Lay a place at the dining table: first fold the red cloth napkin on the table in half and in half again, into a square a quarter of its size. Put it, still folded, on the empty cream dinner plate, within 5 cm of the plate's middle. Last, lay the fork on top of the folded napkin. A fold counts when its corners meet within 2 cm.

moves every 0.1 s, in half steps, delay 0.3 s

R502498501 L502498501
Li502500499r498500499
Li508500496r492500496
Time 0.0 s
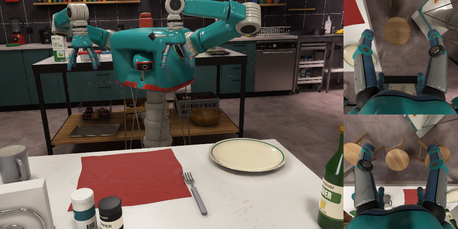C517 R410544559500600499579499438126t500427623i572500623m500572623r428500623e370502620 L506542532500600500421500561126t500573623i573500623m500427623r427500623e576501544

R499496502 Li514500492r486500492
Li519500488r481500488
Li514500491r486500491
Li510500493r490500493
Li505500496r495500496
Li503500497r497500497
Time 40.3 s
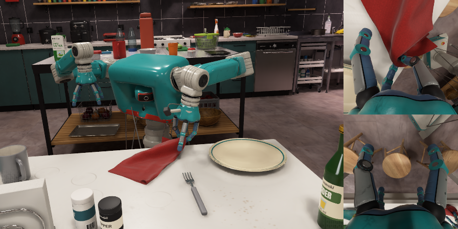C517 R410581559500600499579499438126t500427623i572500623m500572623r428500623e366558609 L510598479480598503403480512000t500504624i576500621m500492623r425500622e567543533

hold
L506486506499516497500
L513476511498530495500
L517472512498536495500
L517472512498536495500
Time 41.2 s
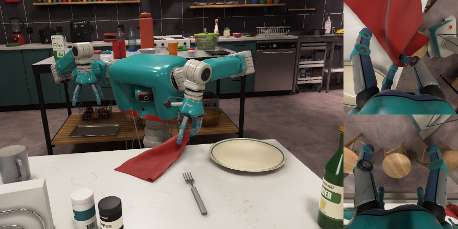C517 R410581559500600499579500438126t500427623i572500623m500572623r428500623e366558609 L515592482486599506411485542000t500504624i576500621m500492623r425500622e569542534

hold
hold
hold
L512502491501502503500
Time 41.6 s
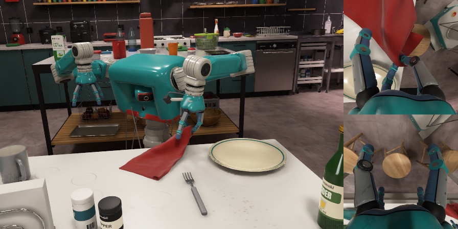C517 R410581559500600499579499438126t500427623i572500623m500572623r428500623e366558609 L516590483488599507415486550000t500504624i576500621m500492623r425500622e569542534

L522506480502504505500
L529510472504504508500
L530512470504506508500
L525516471502506507500
L520518473502504505500
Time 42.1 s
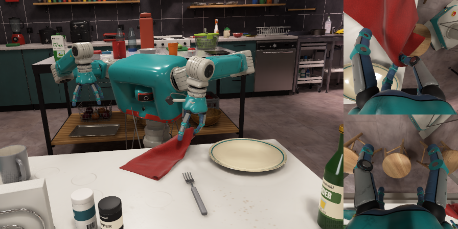C517 R410581559500600499579499438126t500427623i572500623m500572623r428500623e366558609 L518591481487599508416484551000t500504624i576500621m500492623r425500622e568543534

L517514476503504503500
L510510482501504503500
L505506491
L503500499
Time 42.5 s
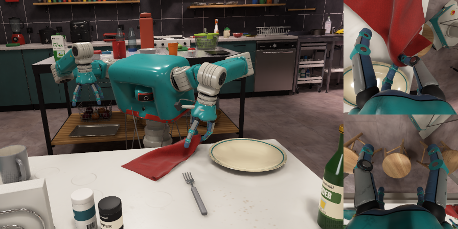C517 R410581559500600499579499438126t500427623i572500623m500572623r428500623e366558609 L524595473482598512419478554000t500504624i576500621m500492622r425500622e566545531

hold
L502496501
Lt500468470m500540457
Lt500479481i505500498m500530473r495500497
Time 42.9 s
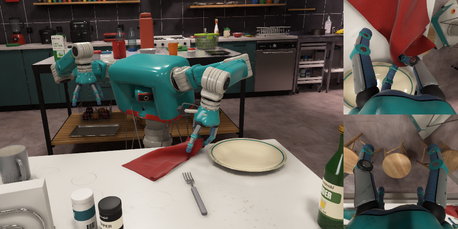C517 R410581559500600499579499438126t500427623i572500623m500572623r428500623e366558609 L525597471481597512420478555000t500504624i576500621m500492622r425500622e565545530

Lt500503495i513500493m500503494r488500494
Lt500521499i516500490m500480500r485500491
Lt500526501i513500491m500475502r487500492
Lt500523502i510500492m500476503
Lt500509501m500488502r495500496
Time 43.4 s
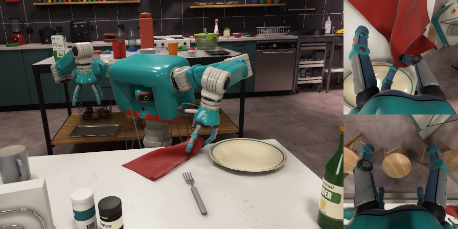C517 R410581559500600499579499438126t500427623i572500623m500572623r428500623e366558609 L525597471481597512420478555006t500510621i586500616m500491619r413500616e565545530

Lm500497500
Li502500499r497500497
Lr497500497
Lr497500497
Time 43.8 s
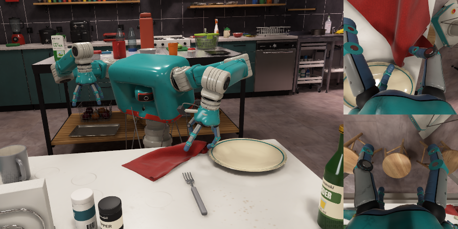C517 R410581559500600499579499438126t500427623i572500623m500572623r428500623e366558609 L525597471481597512420478555048t500531623i595500609m500469623r408500613e565545530

Lr496500496
L501494503
L502478505499494496500
L502462505498490493500
L500450506497484490500
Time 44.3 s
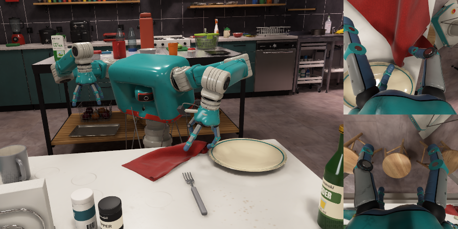C517 R410581559500600499579499438126t500427623i572500623m500572623r428500623e366558609 L525597471481597512420478555047t500531623i597500608m500470623r408500612e565545530

L494444506496478486500
L489454502496474488500
L484470499497470490500e489488496
L480478497498466493500e487492494
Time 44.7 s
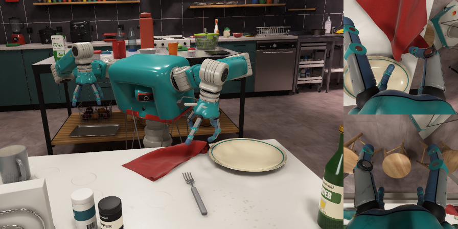C517 R410581559500600499579500438126t500427623i572500623m500572623r428500623e366558609 L525590472485598510415482549047t500531623i596500608m500470623r408500612e566544531

L474478495498466493500e481494487
L477482494499466491500e478498484
L474480495498466493500
L474482495498466493500
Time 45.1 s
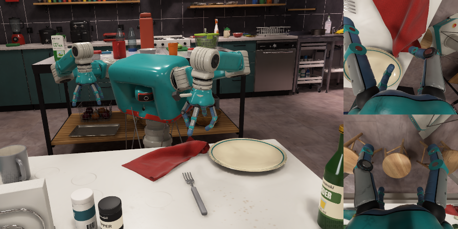C517 R410581559500600499579500438126t500427623i572500623m500572623r428500623e366558609 L521582471491600504405490529047t500531623i596500608m500470623r408500612e563542530

L475484493498466493500
L473488493498468493500
L473490493498468495500
L473492493499466497500
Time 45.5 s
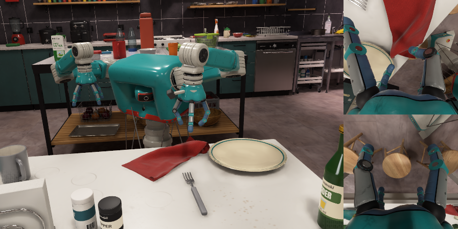C517 R410581559500600499579500438126t500427623i572500623m500572623r428500623e366558609 L516579470496600502400496503047t500531623i596500608m500470623r408500612e558541527

L475494493500466500500
L475496493500466500500
L475500493500466500500
L473502493500466500500
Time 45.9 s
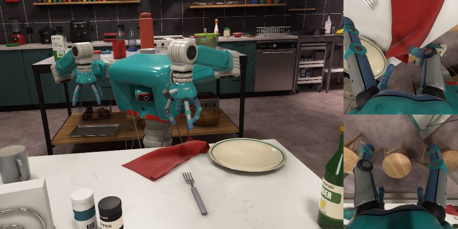C517 R410581560500600499579499438126t500427623i572500623m500572623r428500623e366558609 L509577468500600500403500477047t500531623i596500608m500470623r408500612e553541523

L475502491500466500500
L475502491500466500500
L473504493500466500500
L473504493498466499500
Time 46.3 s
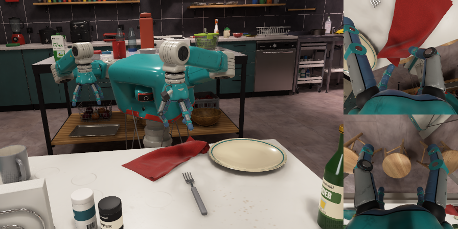C517 R410581559500600499579500438126t500427623i572500623m500572623r428500623e366558609 L503578466500600500414500449047t500531623i596500608m500470623r408500612e546542520

L475504491498468499500
L487500495500480500500
hold
hold
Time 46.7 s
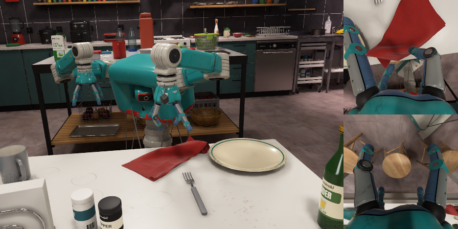C517 R410581559500600499579499438126t500427623i572500623m500572623r428500623e366558609 L497579464500600500428500431047t500531623i596500608m500470623r408500612e542542518

hold
hold
L486534491t500501500m500498501
L473568480e477516488
L474574478m500499500e477520488
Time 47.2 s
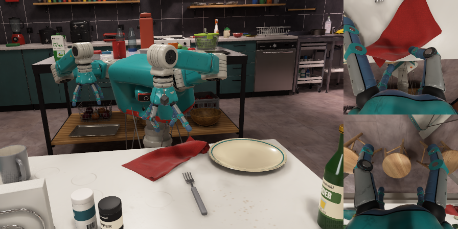C517 R410581560500600499579499438126t500427623i572500623m500572623r428500623e366558609 L496580463500600500434500425047t500531623i596500608m500470623r408500612e540542518

L482558485
L490550492
L495542496
L498534499
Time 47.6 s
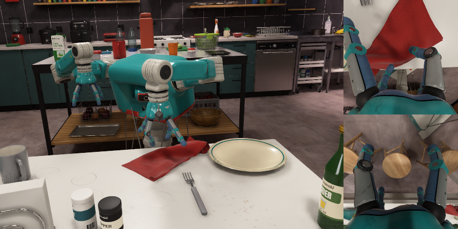C517 R410581559500600499579499438126t500427623i572500623m500572623r428500623e366557609 L491593459500600500434500425049t500532623i596500608m500469623r408500612e536547515

L502526501
L501512503
hold
hold
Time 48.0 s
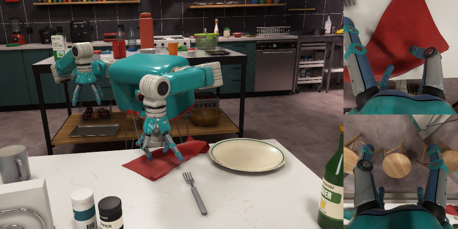C517 R410581559500600499579499438126t500427623i572500623m500572623r428500623e366557609 L490602458500600500434500425049t500532623i596500608m500469623r408500612e536549514

L502498501
hold
L500500500
L499504502
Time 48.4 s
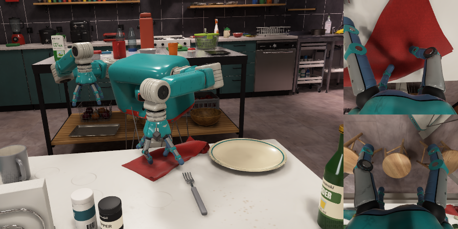C517 R410581559500600499579499438126t500427623i572500623m500572623r428500623e366557609 L490604459500600500434500425049t500532623i596500608m500469623r408500612e536550514

L501506503
L502504501
hold
hold
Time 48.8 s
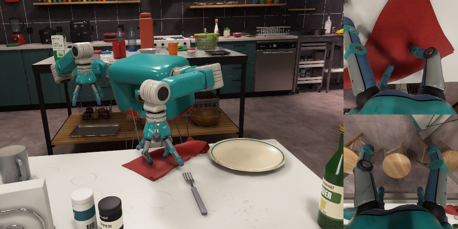C517 R410581559500600499579499438126t500427623i572500623m500572623r428500623e366557609 L490605459500600500434500425049t500532623i596500608m500469623r408500612e536550514

L502502501m500499501
L502504501
hold
L502506501
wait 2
L498506506500492500500
L488506515500476500500
L484506522500466500500m500498501
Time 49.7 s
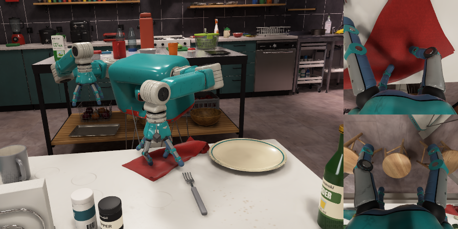C517 R410581560500600499579499438126t500427623i572500623m500572623r428500623e366557609 L490605459500600500434500425049t500532623i596500608m500469623r408500612e536551514

L483506524501464498500
L484506522501464498500
L482506521500462500500m500497501
L483506524500462500500t500501500m500496501
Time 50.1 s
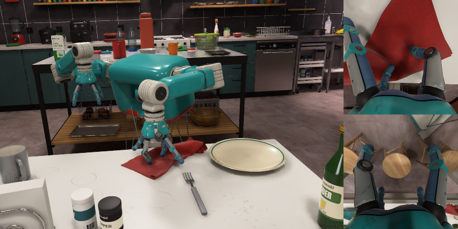C517 R410581560500600499579499438126t500427623i572500623m500572623r428500623e366557609 L487605462500600500449499414048t500532623i596500608m500470623r408500612e537550515

L483506524502464501500
L484506522502464501500m500495502
L484506522500464500500
L483506524501464498500m500495502
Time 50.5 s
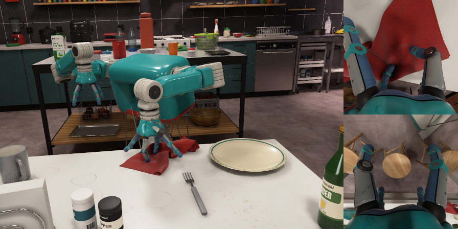C517 R410581560500600499579499438126t500427623i572500623m500572623r428500623e366557609 L483605466500600499475499403048t500532623i596500608m500470622r408500612e537549515

L483506524501464498500
L487506519500472500500m500494502
L495506509t500499500
L499506502500496500500m500493502
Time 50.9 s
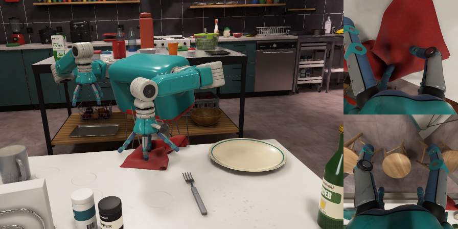C517 R410581560500600499579499438126t500427623i572500623m500572623r428500623e366557609 L479605471500600500502500400049t500532623i596500608m500470623r408500612e537549515

hold
Lt500500501
Lt500500501
Lm500493503
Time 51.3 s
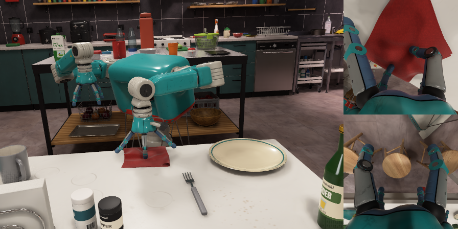C517 R410581560500600499579499438126t500427623i572500623m500572623r428500623e366557609 L478605472500600499511499401049t500532623i596500608m500470623r408500612e537549515

hold
hold
Lm500493502
hold
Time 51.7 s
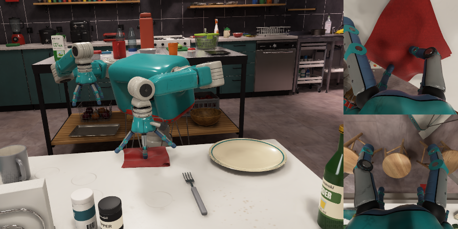C517 R410581560500600499579499438126t500427623i572500623m500572623r428500623e366557609 L478605472500600499511499401049t500531623i596500608m500469623r408500612e537549515

hold
Lm500492502
Lt500500499
hold
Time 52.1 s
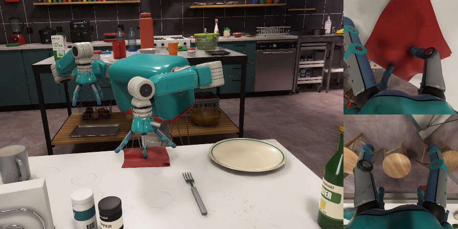C517 R410581560500600499579499438126t500427623i572500623m500572623r428500623e366557609 L478605472500600500511500401049t500532624i596500608m500469623r408500612e537549515

hold
hold
Lm500492501
hold
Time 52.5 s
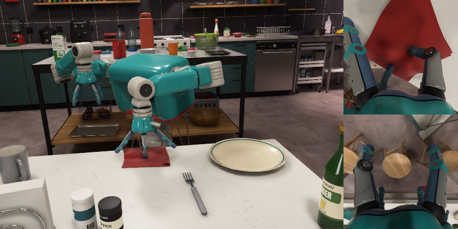C517 R410581560500600499579499438126t500427623i572500623m500572623r428500623e366557609 L478605472500600500511500401049t500531623i596500608m500469623r408500612e537549515

hold
hold
hold
Lt500498500m500501500
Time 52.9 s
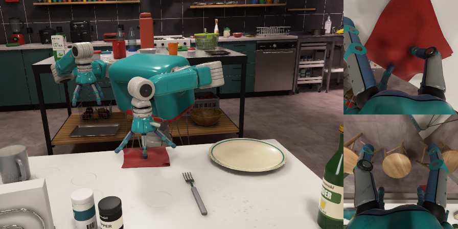C517 R410581560500600499579499438126t500427623i572500623m500572623r428500623e366557609 L478605472500600500511500401050t500531623i596500608m500468623r408500612e537549515

Lt500494499i498500502m500509498r498500498
Lt500490497i495500504m500515496r501500501
Li494500505r503500503
Lt500495499i495500504m500507498r504500503
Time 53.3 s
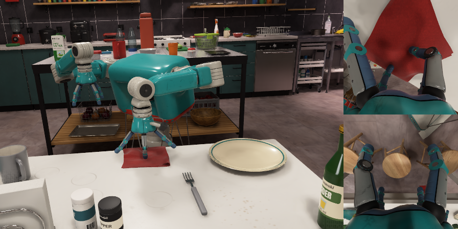C517 R410581560500600499579499438126t500427623i572500623m500572623r428500623e366557609 L478605472500600500511500401049t500531623i596500608m500468622r408500612e537549515

Lt500499501i495500504m500501501r504500503
Lt500501502i495500504m500498502
Lt500502502m500497502r501500500
Li501500499m500497502r498500498
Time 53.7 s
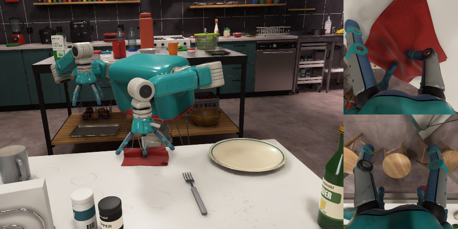C517 R410581560500600499579499438126t500427623i572500623m500572623r428500623e366557609 L478606472500600499511499401026t500521620i590500613m500481619r412500615e537549515

Lt500502502i503500497r496500497
Li505500496m500497502r494500495
Lr493500495
Li506500495r494500495
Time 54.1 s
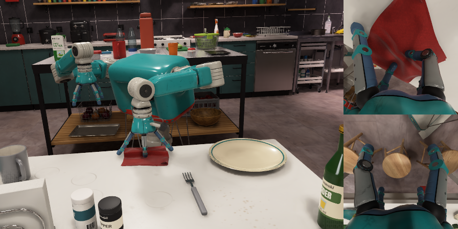C517 R410581560500600499579499438126t500427623i572500623m500572623r428500623e366557609 L478606472500600499511499401028t500521621i587500616m500480621r415500617e537549515

hold
Li505500496r496500497
Li505500496r496500497
hold
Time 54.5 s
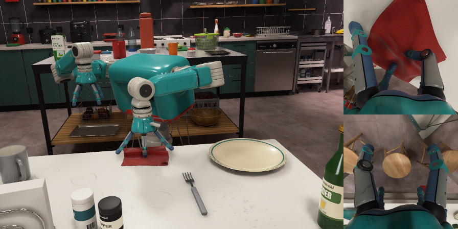C517 R410581560500600499579499438126t500427623i572500623m500572623r428500623e366557609 L478605472500600499511499401028t500521622i589500615m500479621r410500614e537549515

Li503500497
hold
Lr499500499
hold
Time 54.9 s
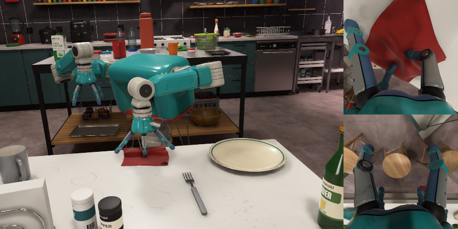C517 R410581560500600499579499438126t500427623i572500623m500572623r428500623e366557609 L478605472500600499511499401028t500521622i593500611m500479621r406500611e537549515

hold
hold
hold
hold
L503504491
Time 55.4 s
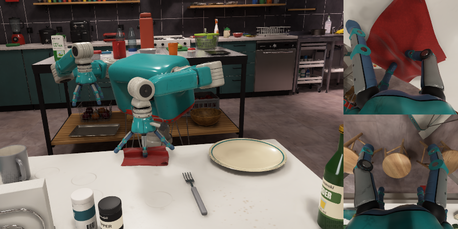C517 R410581560500600499579499438126t500427623i572500623m500572623r428500623e366557609 L478605472500600499511499401028t500521622i591500613m500479621r405500610e537549515

L505504472502500501500i504500496
L508506454
L508506441
L510506436
L509508431m500499501
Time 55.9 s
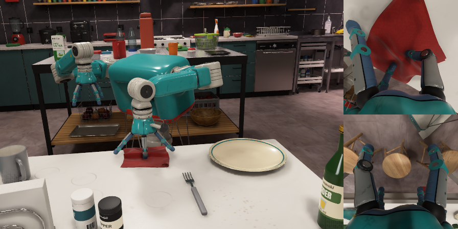C517 R410581560500600499579499438126t500427623i572500623m500572623r428500623e366557609 L479605467500600500511500401029t500521622i591500613m500478622r405500610e534550514

L509508438500500500500
L508506446
L508506454
L507508462501500498500
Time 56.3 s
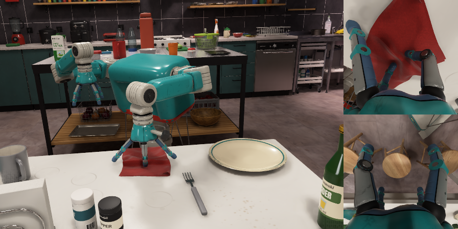C517 R410581560500600499579499438126t500427623i572500623m500572623r428500623e366557609 L480605453500600500511500401029t500520621i591500613m500477622r405500610e522553512

L506508477
L503506491
hold
hold
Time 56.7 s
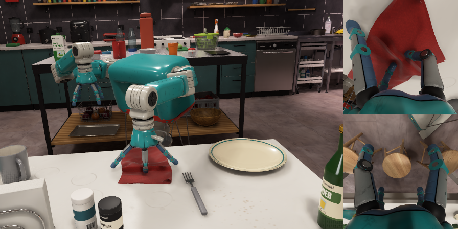C517 R410581560500600499579499438126t500427623i572500623m500572623r428500623e366557609 L481605445500600501511501401029t500520621i591500613m500477622r405500610e507556512

hold
hold
hold
hold
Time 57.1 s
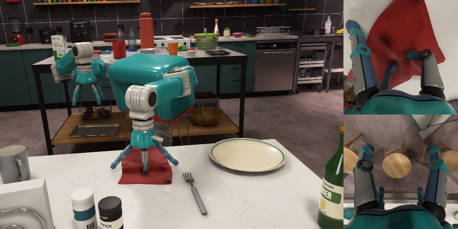C517 R410581560500600499579499438126t500427623i572500623m500572623r428500623e366557609 L481605444500600501511501401029t500520621i591500613m500477622r405500610e507556512

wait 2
Lt500504502m500499501
Lt500506502m500496501
Lt500511502i505500496m500491501r499500499
Lt500515502m500488501
Lt500515502i505500496m500488502
Lt500513501m500489501r499500499
